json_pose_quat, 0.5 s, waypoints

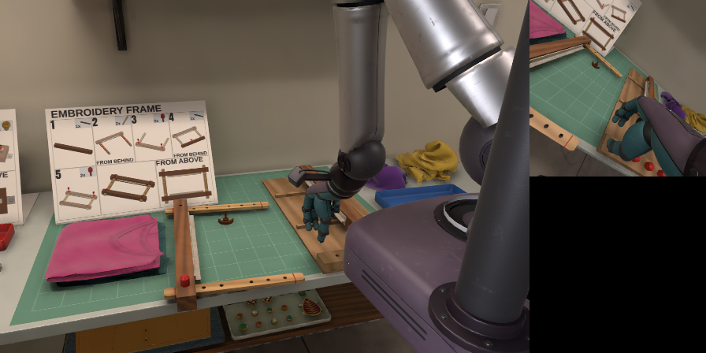R 388 62 98, 1 0 -100, 99 -10 1, 30, tips 15 25 124, 23 69 125, 6 70 125, -10 40 66, -22 39 59. Base. Camera -244 441 538, 85 -35 -40, -37 -93 2
{"arm": {"position": [0.388, 0.062, 0.098], "rotation": [0.002, 0.743, 0.669, 0.005], "gripper": 0.030, "thumb": [0.015, 0.025, 0.124], "index": [0.023, 0.069, 0.125], "middle": [0.006, 0.070, 0.125], "ring": [-0.010, 0.040, 0.066], "little": [-0.022, 0.039, 0.059]}, "base": [0.000, 0.000, 0.000]}

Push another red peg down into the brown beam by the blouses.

{"arm": {"position": [0.375, -0.030, 0.081], "rotation": [0.002, 0.744, 0.669, 0.003], "index": [0.024, 0.070, 0.126], "little": [-0.021, 0.039, 0.059]}}
